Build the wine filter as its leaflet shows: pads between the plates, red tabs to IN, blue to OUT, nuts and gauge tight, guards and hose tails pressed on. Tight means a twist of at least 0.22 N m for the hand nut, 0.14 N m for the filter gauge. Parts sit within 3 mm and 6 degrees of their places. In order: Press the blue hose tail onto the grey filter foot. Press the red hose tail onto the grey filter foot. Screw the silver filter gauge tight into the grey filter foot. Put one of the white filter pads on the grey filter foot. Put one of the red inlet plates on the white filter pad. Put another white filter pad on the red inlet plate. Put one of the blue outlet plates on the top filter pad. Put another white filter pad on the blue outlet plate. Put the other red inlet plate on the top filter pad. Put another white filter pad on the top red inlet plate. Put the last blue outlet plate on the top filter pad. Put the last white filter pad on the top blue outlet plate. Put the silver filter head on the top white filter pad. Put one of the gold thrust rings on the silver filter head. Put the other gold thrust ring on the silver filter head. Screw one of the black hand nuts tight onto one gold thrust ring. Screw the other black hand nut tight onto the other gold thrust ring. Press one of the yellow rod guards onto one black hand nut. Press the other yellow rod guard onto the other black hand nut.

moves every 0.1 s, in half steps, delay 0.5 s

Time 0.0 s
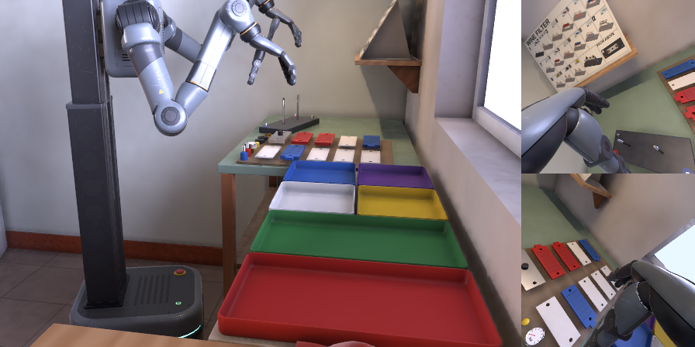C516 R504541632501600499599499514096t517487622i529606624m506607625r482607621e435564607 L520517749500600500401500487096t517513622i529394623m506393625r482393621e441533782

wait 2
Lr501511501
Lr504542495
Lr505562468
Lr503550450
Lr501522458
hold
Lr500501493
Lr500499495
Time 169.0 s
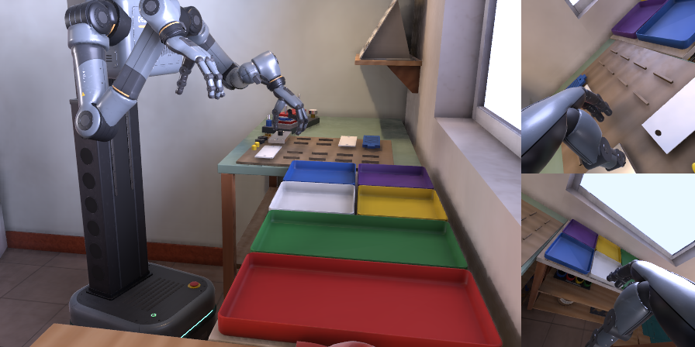C516 R459541571500600498588499453096t517487622i529606623m506607625r482607621e388564590 L517582660490599503405490529063t517493624i527414625m506414625r487460567e469550752

L481512466497496497500
L492508483
hold
L499500501500500500500
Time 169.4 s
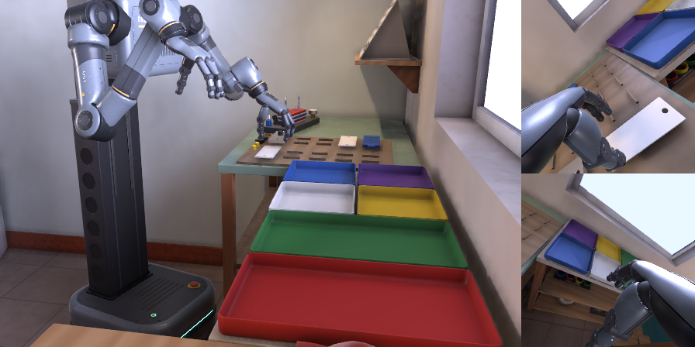C516 R459541570500600498588499453096t517487622i529606623m506607625r482607621e388564591 L507584642498600501403498523063t517493624i527413625m506414625r487460567e470557737

hold
L500502500
L501510501
L501518501
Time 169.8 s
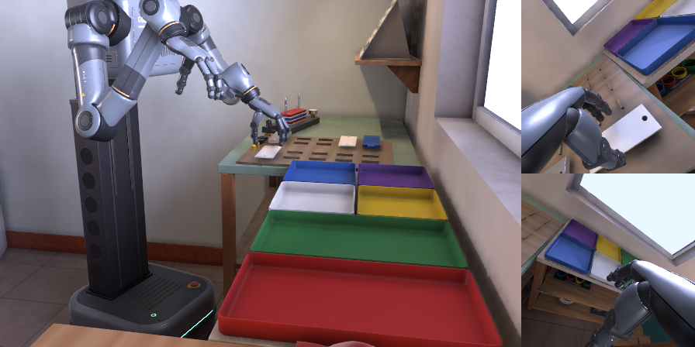C516 R459541570500600498588499453096t517487622i529606623m506607625r482607621e388564590 L505586637500600499402500521063t517493624i527413625m506414625r487460567e470559732

L500522503
L500522503
L501520501
L500518500t500498500i500502500m500503500
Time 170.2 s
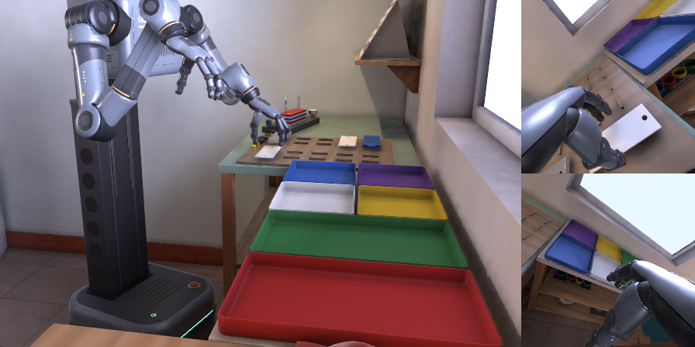C516 R459541570500600498588499453096t517487622i529606623m506607625r482607621e388564590 L505587638500600500402500521063t517493624i527413625m506414625r487460567e469559733

L500514500t500496500i500504500m500505500
L500508500t500496500m500505500
Lt500496500i500504500m500505500
Lt500496500i500504500m500505500
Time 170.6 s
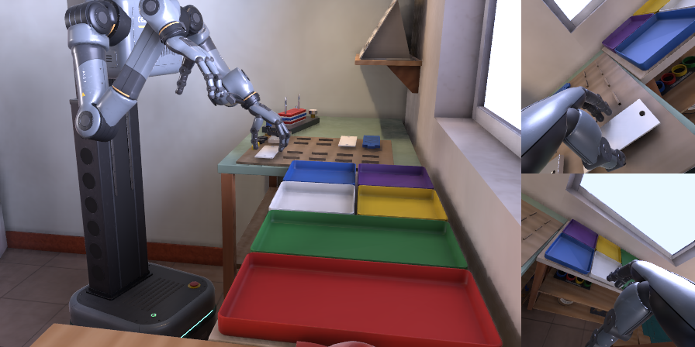C516 R459541570500600498588499453096t517487622i529606623m506607625r482607621e388564590 L505591638500600500402500521063t517493624i527413625m506414625r487460567e468559734

Lt500501500i500504500m500501500
L500498500i500505500
L500486500t500496500i500501500m500502500
L499474499t501489499i500502499m500505499r500500498
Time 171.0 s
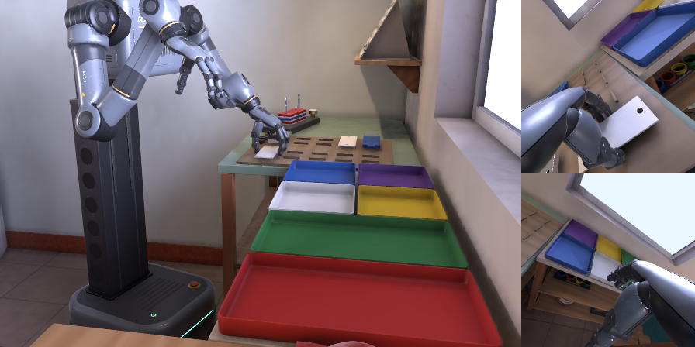C516 R459541570500600498589499453096t517487622i529606623m506607625r482607621e388564590 L505593638500600500402500521055t517490624i527417625m506419625r487460567e468559734

L499468499t501484498i500504499m500507498r500500497
L499468501r500500497
L499480501i499507500m500509499r500500497
L500492500m500509499r500500497
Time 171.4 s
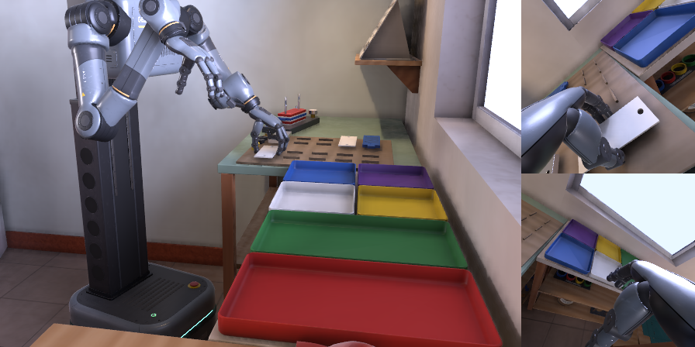C516 R459541570500600498588499453096t517487622i529606623m506607625r482607621e388564590 L505592638500600500402500521054t517491624i526421625m506420625r487460567e468559734

Lr500500497
hold
L503498503t501486499m500508498r500500497
L508486514500502500500
